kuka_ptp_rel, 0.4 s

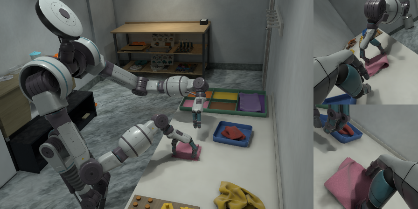R joints 35 12 -40 105 -5 -84 44, 656 16 25, 4 0 -100, 100 -5 4, 86, tips 21 4 153, 30 110 155, 6 110 154. L joints 52 34 -28 79 88 -85 -70, 714 216 98, 0 -18 -98, -3 98 -18, 14, tips 21 -41 153, 30 -75 154, 6 -75 155. Torso joints 530. Base. Camera 842 -1306 1024, -21 87 -45, 98 20 -7

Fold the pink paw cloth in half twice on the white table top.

R: PTP_REL {A1 0.21, A2 -0.12, A3 0.10, A4 -0.40, A5 0.24, A6 0.02, A7 -0.13}
R: GRIP(89.5)
R: SET_thumb({thumb_x -0.2, thumb_y 2.9, thumb_z 0.0})
R: SET_index({index_x 0.0, index_y -1.6, index_z 0.0})
L: GRIP(14.0)
